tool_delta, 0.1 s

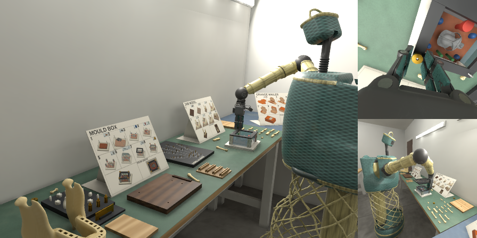R 444 519 2114, 0 100 0, -39 1 -92, 31. Base. Camera 1487, 1 22 97, 100 -4 0

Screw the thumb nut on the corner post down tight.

R500499500500500493500 B500500500
